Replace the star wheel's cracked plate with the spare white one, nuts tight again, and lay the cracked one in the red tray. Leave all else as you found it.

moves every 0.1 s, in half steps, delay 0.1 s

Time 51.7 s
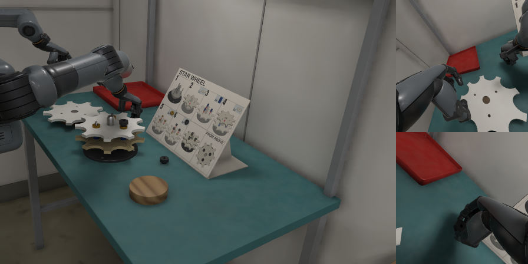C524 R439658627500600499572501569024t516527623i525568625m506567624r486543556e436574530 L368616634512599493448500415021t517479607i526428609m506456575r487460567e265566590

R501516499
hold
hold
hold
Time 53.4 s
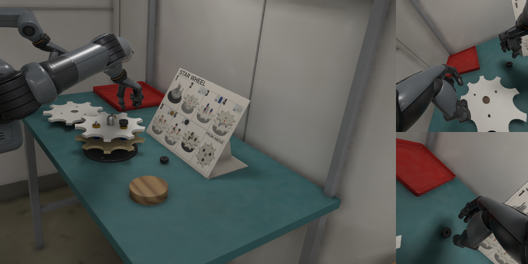C524 R440637625500600501575499566041t516518623i526576625m506576624r487540564e438562525 L368616634512599493448500415021t517479607i526428609m506456575r487460567e265566590

R508452385497556500500
R511478371497562500500
R511490366497566500500
R511496366497574500500e505458456
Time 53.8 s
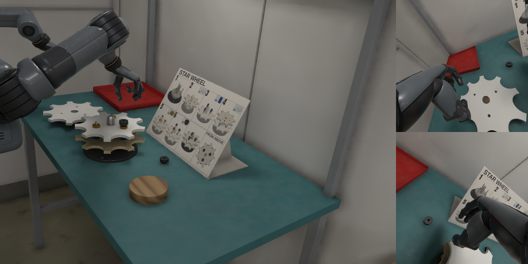C524 R441625603500600501594500535042t517518623i526576625m506576624r487540566e442546513 L368616634512599493448500415021t517479607i526428609m506456575r487460567e265566590

R511498369497582500500
R506496384497594500500
R506496407496604499500
R506498435496608499500
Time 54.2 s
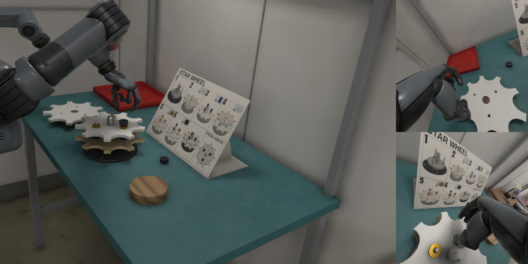C524 R443624576500600502597501476042t517518623i526576625m506576624r487540566e444540505 L368616634512599493448500415021t517479607i526428609m506456575r487460567e265566590

R503500460497608500500e501524524
R500500480497610500500e503532528
R499498493497610500500e508538526
R501500499499608501500
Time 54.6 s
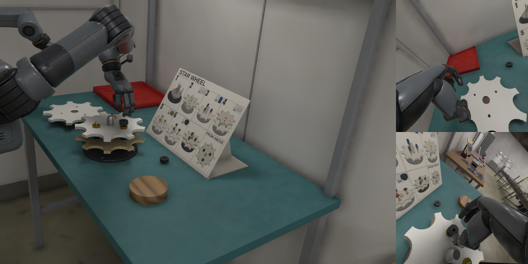C524 R444623566501600501548501413042t517518623i526576625m506576624r487540566e444544508 L368616634512599493448500415021t517479607i526428609m506456575r487460567e265566590

R503500497500610500500
R503500497500608500500
R501498499500608500500e528520475
R501498499500608500500
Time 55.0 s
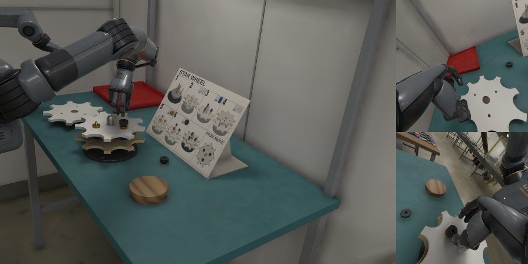C524 R444622566501600500469501405042t517518623i526576625m506576624r487540566e449552509 L368616634512599493448500415021t517479607i526428609m506456575r487460567e265566589

R500498500500608500500
R501498499501608501500e534496432
R501500499501608501500
R501498499501610501500
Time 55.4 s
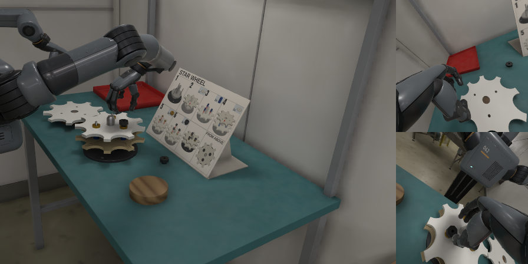C524 R444622566501600500410501456042t517518623i526576625m506576624r487540566e456553498 L368616634512599493448500415021t517479607i526428609m506456575r487460567e265566589

R499498499500610500500e516478405
R499496499500610500500
R500498500501610499500
R500500500501608499500e496482411
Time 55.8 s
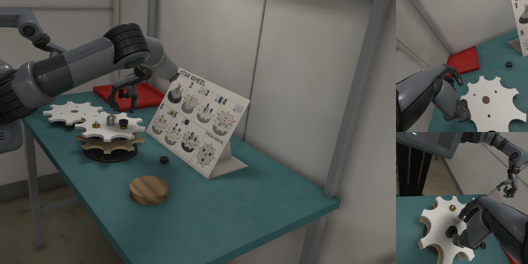C524 R444621565501600499403501526042t517518623i526576625m506576624r487540566e460548479 L369616634512599493448500415021t517479607i526428609m506456575r487460567e265566590

R500506500503606500500e492488424
R500524500503592500500e490490450
R500540500501574499500e493490479
R499544501501542499500
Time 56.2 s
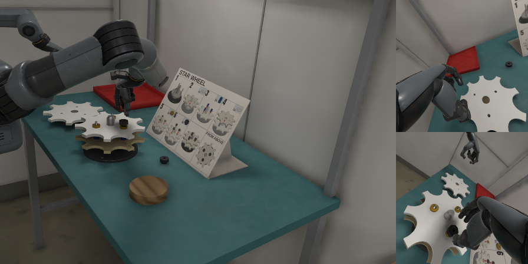C524 R444623565500600499458501591042t517518623i526576625m506576624r487540566e458545464 L368616634512599493448500415021t517479607i526428609m506456575r487460567e265566590

R499538501
R499524499500502500500
R501508499
R501500499
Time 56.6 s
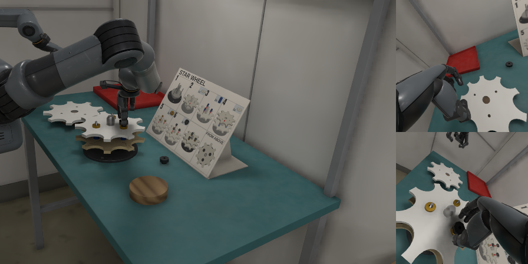C524 R444631566500600499476500597042t517518623i526576625m506576624r487540566e458544465 L368616634512599493448500415021t517479607i526428609m506456575r487460567e265566590

hold
hold
hold
hold
R500504497500498500500t500505500i499494500m500495500
